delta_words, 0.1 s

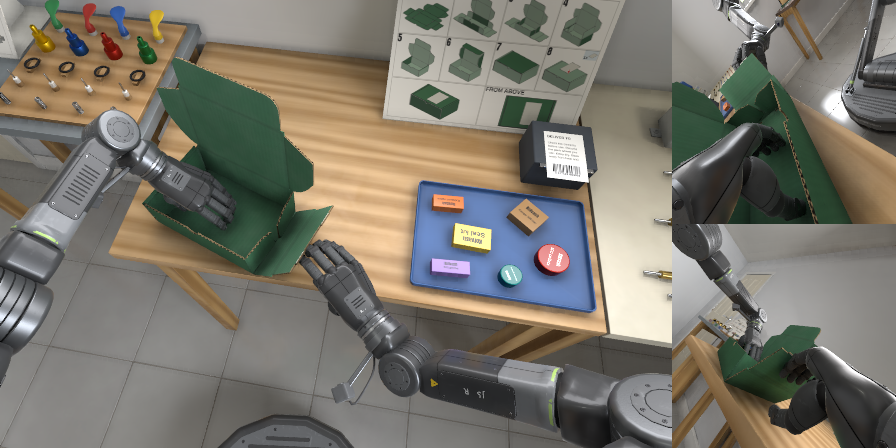R -50 668 253, -51 58 63, -36 -81 45, 43, tips 15 21 124, 21 78 125, 4 79 125, -12 83 121, -28 84 110. L -276 712 392, 5 100 8, -91 1 41, 81, tips 15 1 124, 21 -94 125, 4 -94 125, -13 -94 121, -28 -95 107. Base. Camera 1528, -1 89 46, 100 1 0

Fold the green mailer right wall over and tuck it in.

R left 17 up 4 away 13 tipaway 1 open 13t500491500i500504500m500504500r500500500l500500500 L down 7 near 1 tipaway 0 close 4t500496501i500500500m500500500r500500500l500500500 B500500500
